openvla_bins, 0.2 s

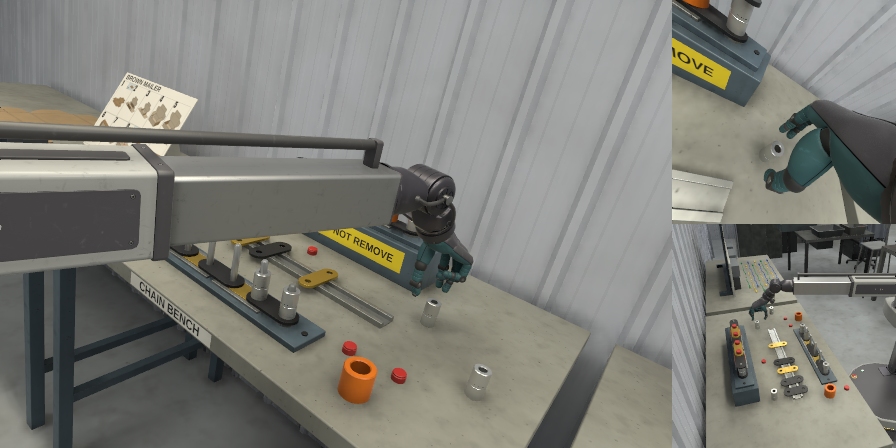R 179 118 892, -22 91 34, 79 -5 62, 59, tips 15 10 122, 23 85 123, 6 84 123, -9 31 78, -18 32 70. Base. Camera 1311, 21 -91 -35

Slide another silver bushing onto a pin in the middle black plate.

139 132 131 128 128 128 164 128 128 128 128 128 128 128 128 128 128 128 128 128 128 128 128 128 128
